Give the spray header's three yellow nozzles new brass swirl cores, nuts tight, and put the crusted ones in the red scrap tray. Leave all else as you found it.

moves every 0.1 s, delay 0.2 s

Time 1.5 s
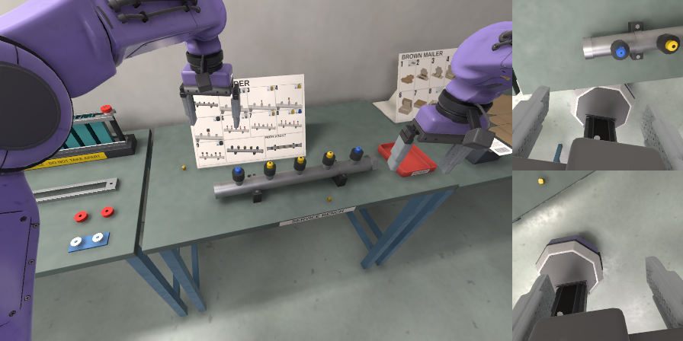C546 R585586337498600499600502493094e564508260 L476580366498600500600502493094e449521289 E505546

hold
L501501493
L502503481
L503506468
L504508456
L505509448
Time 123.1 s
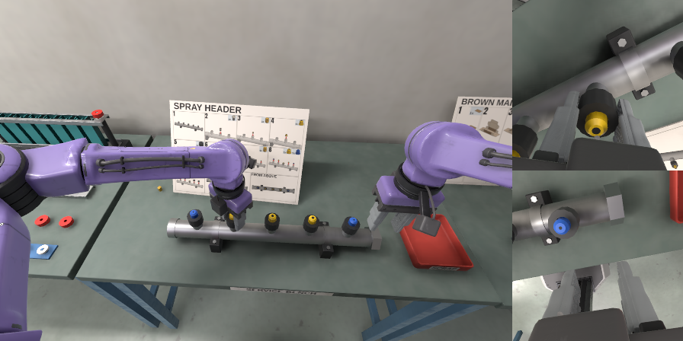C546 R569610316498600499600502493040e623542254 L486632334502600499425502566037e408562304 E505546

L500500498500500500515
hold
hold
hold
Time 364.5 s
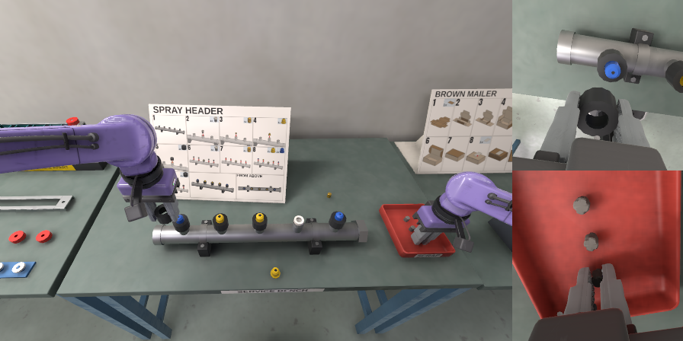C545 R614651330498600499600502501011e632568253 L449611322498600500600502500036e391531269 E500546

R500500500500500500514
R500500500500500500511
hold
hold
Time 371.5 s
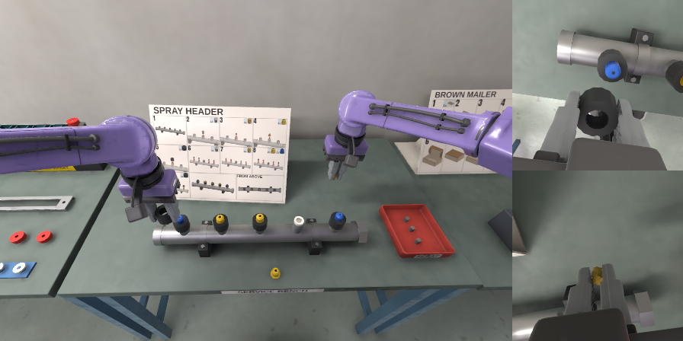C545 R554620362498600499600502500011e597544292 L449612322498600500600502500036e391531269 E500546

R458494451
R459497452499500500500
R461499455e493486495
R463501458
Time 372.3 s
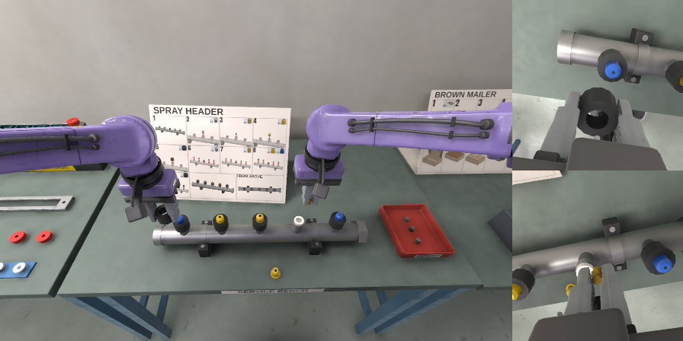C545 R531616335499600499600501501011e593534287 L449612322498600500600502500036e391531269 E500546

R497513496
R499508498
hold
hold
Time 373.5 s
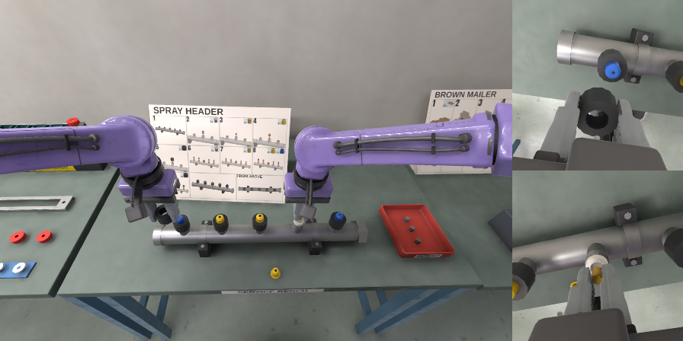C545 R528623332499600498600501501011e592536289 L449612322498600500600502500036e391531269 E500546

R500507500
R500506500
R500505500
R500505500
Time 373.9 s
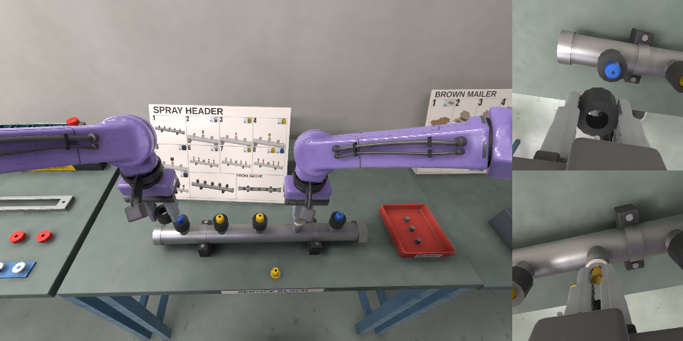C545 R528625332498600498600502501011e592537290 L449612323498600500600502500036e391531269 E500546

R500505500
hold
hold
hold
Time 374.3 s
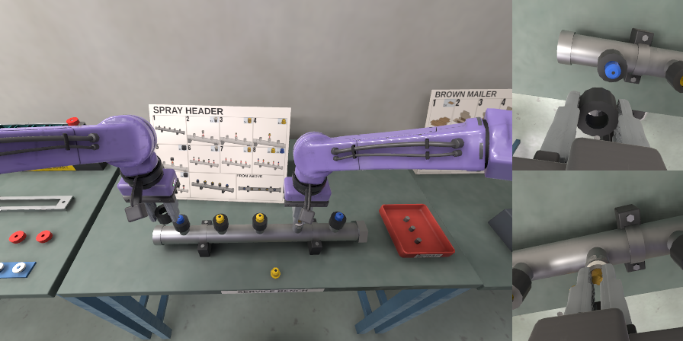C545 R528626332499600499600501501011e591537291 L449612322498600500600502500036e391531269 E500546

hold
R500501500500500500514
R500500500500500500523
hold
hold
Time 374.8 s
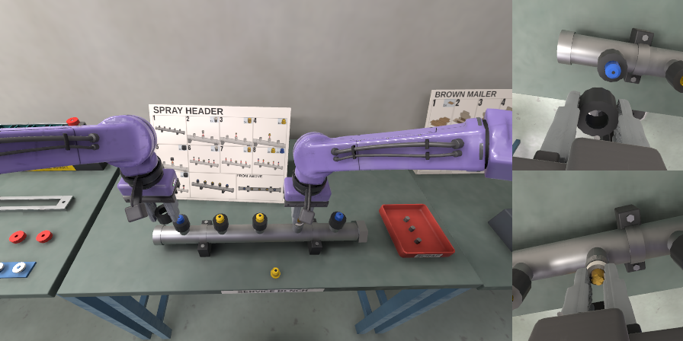C545 R528627332499600499600501501034e591537290 L449612322498600500600502500036e391531269 E500546

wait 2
R500493500
R500486499
R497478494
R492474486500500500504e501488491
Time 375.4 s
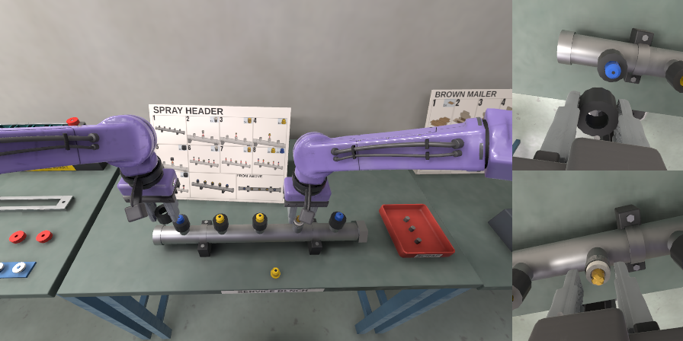C545 R528626332499600499600501501034e592536290 L449612322498600500600502500036e391531269 E500546

R484479474
R477486463
R471495454e487485494
R469502450
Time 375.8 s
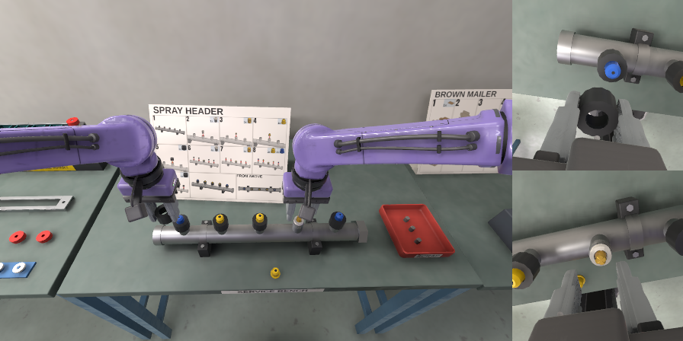C545 R525619327498600499600502500038e591532287 L449612322498600500600502500036e391531269 E500546

R471517455
R477532463
R486546476e478510518
R493553487
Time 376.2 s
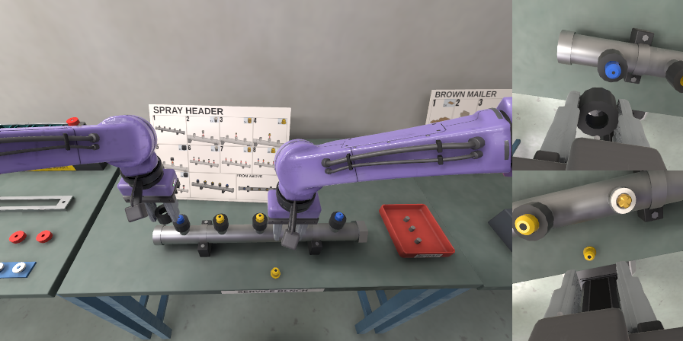C545 R516620313499600499600501501038e585528287 L449612323498600500600502500036e391531269 E500546

R497552494
R499548498e486521519
R500539499
R500531499
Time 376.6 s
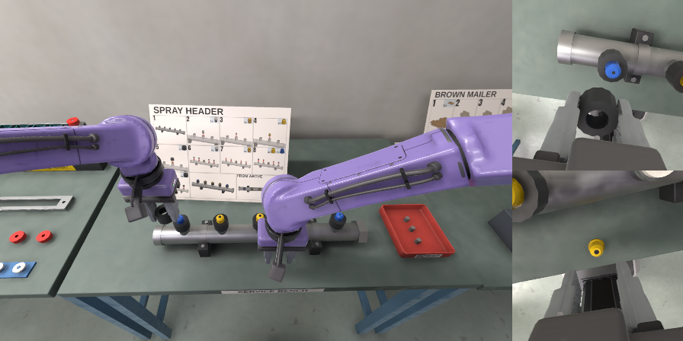C545 R513637308499600498600501501038e579533293 L449612322498600500600502500036e391531269 E500546

R500519500
hold
R500504500
hold
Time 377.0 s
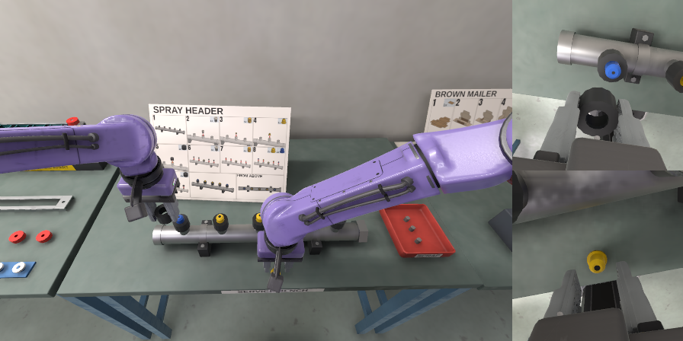C545 R513645308499600498600501501038e576537296 L449611322498600500600502500036e391531269 E500546

hold
hold
R500504499
R500508499
R500512499
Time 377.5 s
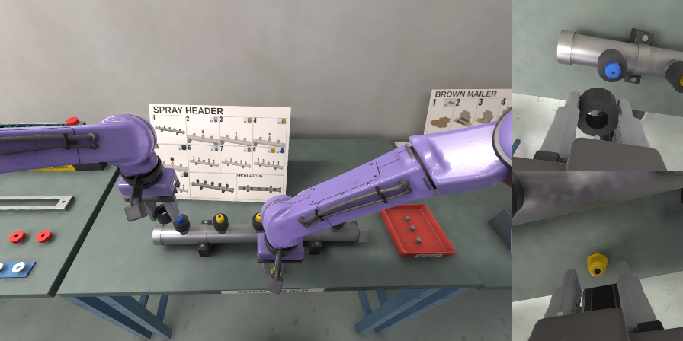C545 R513646308499600499600501501038e576537296 L449611322498600500600502500036e391531269 E500546

R500514500
R500515500
R500514500
R500511500
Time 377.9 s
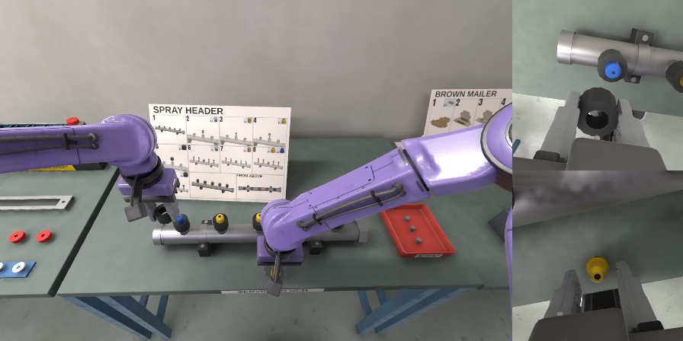C545 R513650308499600499600501500038e574539298 L449611322498600500600502500036e391531269 E500546

R500507500e500506504
hold
hold
hold
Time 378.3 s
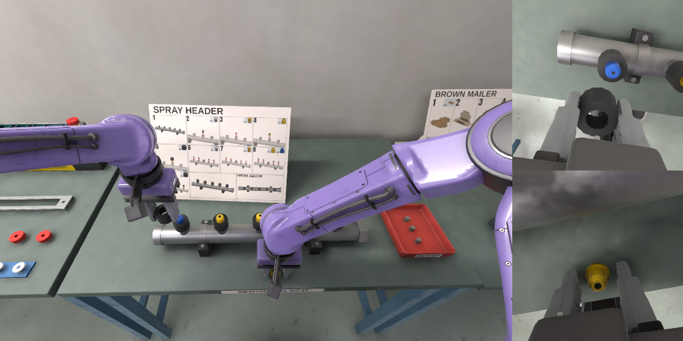C545 R513653308499600499600501501038e573541299 L449612322498600500600502500036e391531269 E500546

hold
R500500500500500500462
hold
hold
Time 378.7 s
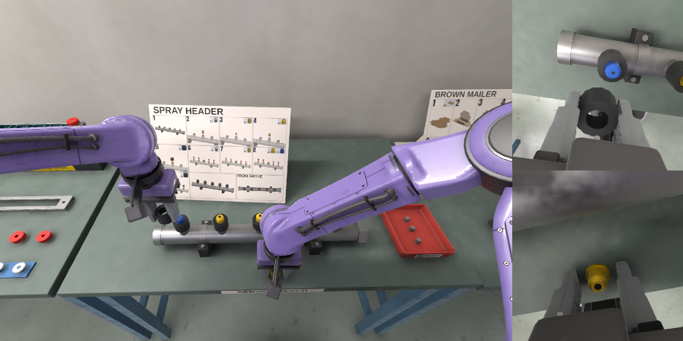C545 R513653308499600499600501501018e573541299 L449612322498600500600502500036e391531269 E500546

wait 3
R500494500
R500487500
R500477500
R500469500
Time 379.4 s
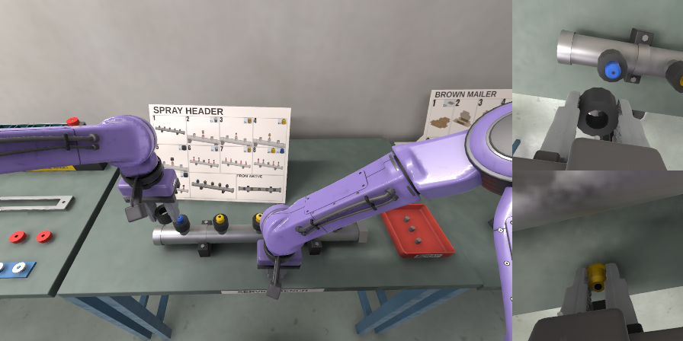C545 R513651308498600499600502501018e574540299 L449612322498600500600502500036e391531269 E500546

R500461500e514482486
R500455500
R500449500
R501446501e519480478
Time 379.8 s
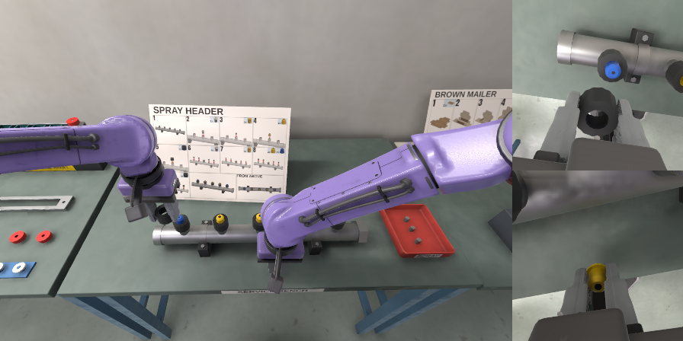C545 R513639308498600499600502501018e578535294 L449612322498600500600502500036e391531269 E500546

R504445505
R509448513
R517460526e522496487
R524474537
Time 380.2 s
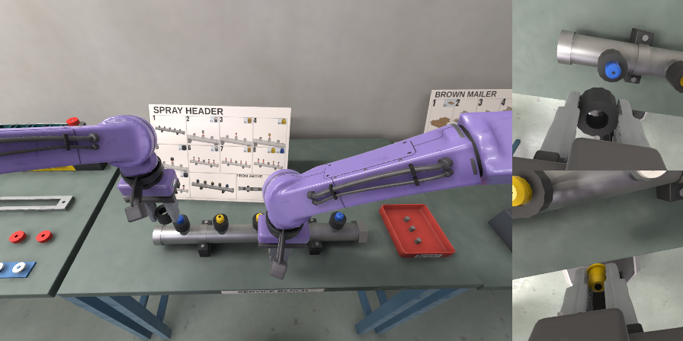C545 R515622310498600499600502501018e584529288 L449612322498600500600502500036e391531269 E500546

R528488544
R529496545
R526500541e512514505
R523503535
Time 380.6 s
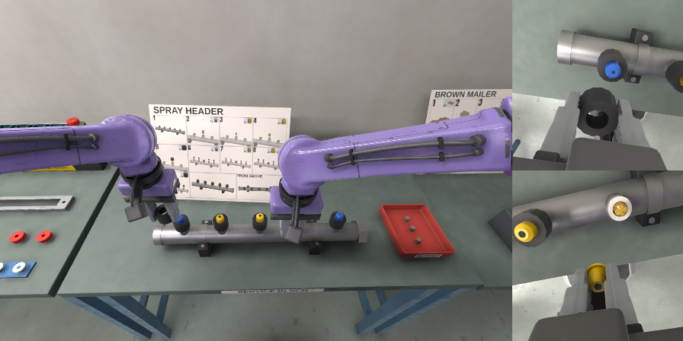C545 R521618321498600498600502501018e590530286 L449612322498600500600502500036e391531269 E500546

R516507526
R510510516
R505509508
hold
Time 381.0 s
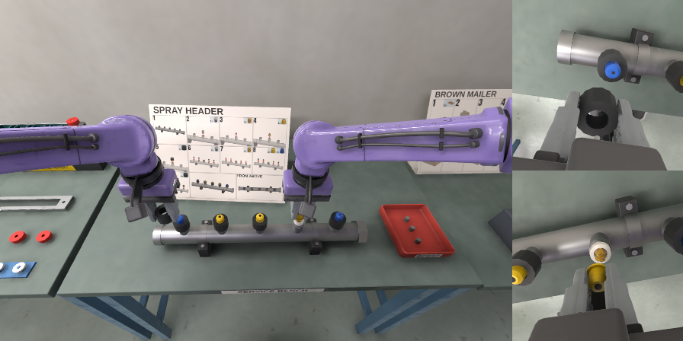C545 R527620331498600498600502501018e592534288 L449612322498600500600502500036e391531269 E500546

hold
hold
hold
R501503500
R501505500
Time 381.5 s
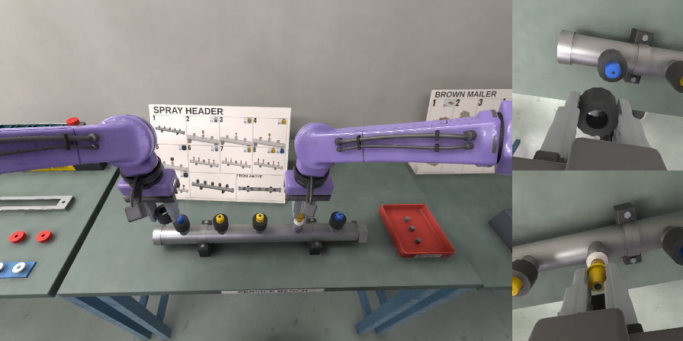C545 R528621332499600499600501501018e592535289 L449612322498600500600502500036e391531269 E500546

R500507500
R500508500
R500508500
R500508500
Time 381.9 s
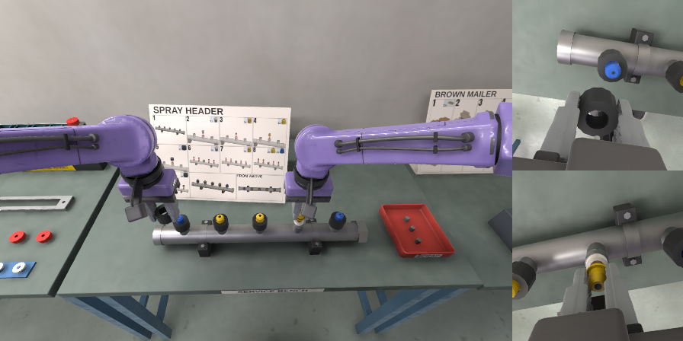C545 R528623332499600498600501501018e592535289 L449612322498600500600502500036e391531269 E500546

R500508499
R500507499
R500506499
R500504500
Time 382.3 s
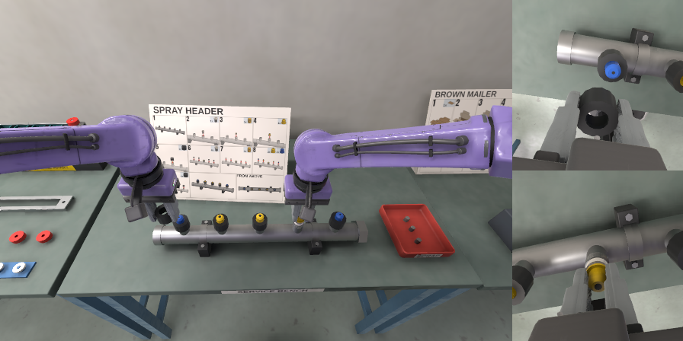C545 R528625332499600499600501501018e592536290 L449612322498600500600502500036e391531269 E500546

R500503500
hold
hold
R500501500500500500515
R500501500500500500520
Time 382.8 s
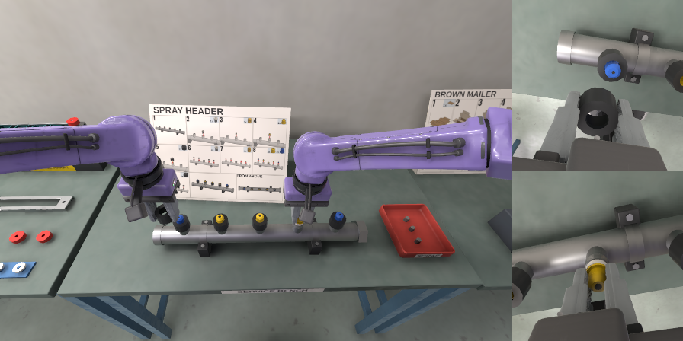C545 R528626332499600499600501501018e591536290 L449612323498600500600502500036e391531269 E500546

hold
hold
hold
R500493500
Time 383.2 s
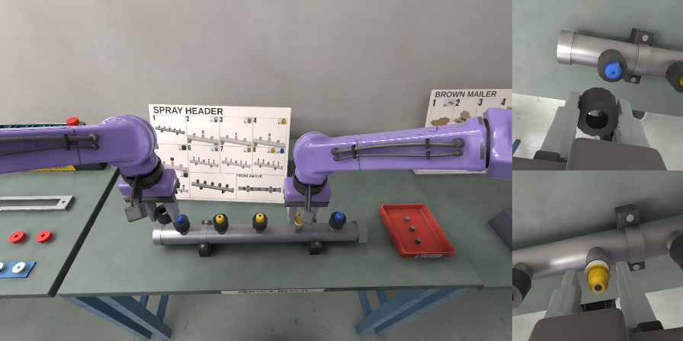C545 R528626332499600499600501501038e591536290 L449612322498600500600502500036e391531269 E500546

R501486500e504497496
R501476500
R502469499 L501500500
R510465497 L505500500500499500500
R521465495500500500504e520491479 L511500501
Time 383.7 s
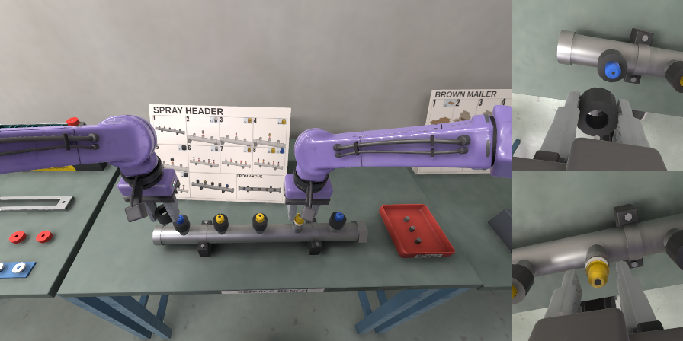C545 R528621331498600499600502501038e592535288 L449612322498600500600502500036e391531269 E500546

R536472492 L519499502500498500500
R548480489499500500507 L527499503500497500500
R558486487e546509465 L535499504500496500500
R564489486499500500510 L541500504500496500500
